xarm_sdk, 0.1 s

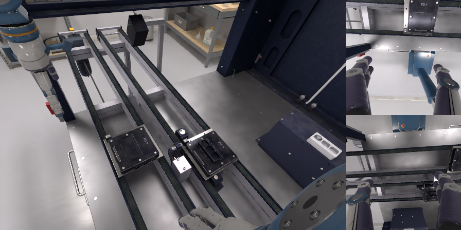R 632 -111 442, 1 0 -100, 1 100 0, 126, tips 0 -75 146, 12 74 147, -12 74 147. L 490 386 431, 0 0 -100, -1 -100 0, 126, tips 0 75 145, 12 -74 147, -12 -74 147. Camera 549 -55 759, 42 52 -74, 85 -52 11
right.set_servo_cartesian([632.4, -111.0, 442.0, -180.0, 0.5, 179.5])
right.set_gripper_position(850)
right.move_thumb(0.0, -74.9, 145.6)
right.move_index(11.5, 73.6, 146.7)
right.move_middle(-11.5, 73.6, 146.7)
left.set_servo_cartesian([490.1, 385.5, 430.8, -179.9, -0.2, -0.6])
left.set_gripper_position(850)
left.move_thumb(0.0, 75.1, 145.4)
left.move_index(11.5, -74.1, 146.5)
left.move_middle(-11.5, -74.1, 146.5)

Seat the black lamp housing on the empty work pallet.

right.set_servo_cartesian([631.6, -111.8, 412.8, -180.0, 0.3, 179.6])
left.set_servo_cartesian([490.4, 385.5, 402.8, -179.9, -0.2, -0.5])
